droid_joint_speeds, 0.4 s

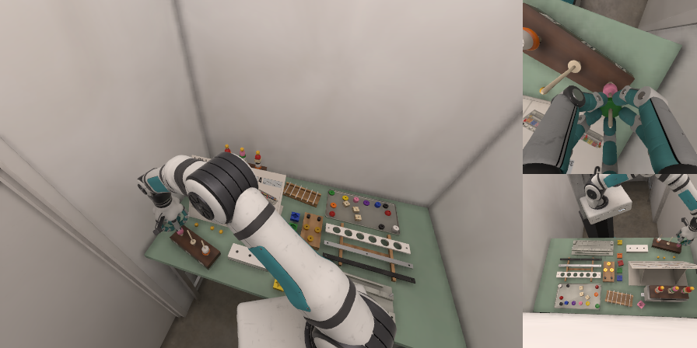R joints -45 50 78 0 52 17, 516 451 125, 0 0 -100, 88 47 0, 24, tips 0 -19 146, 19 -6 146, 12 17 146, -12 16 146, -18 -6 146. Torso joints 780. Base. Camera 22 179 877, 69 -10 -72, -14 -99 0

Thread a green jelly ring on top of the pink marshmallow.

[0.00, 0.10, -0.01, 0.00, -0.09, 0.00, 0.95, 0.000, 0.000, 0.000, 0.000, 0.000, 0.000, 0.000, 0.000, 0.000, 0.000, 0.000, 0.000, 0.000, 0.000, 0.000, 0.000, 0.000, 0.000, 0.000]
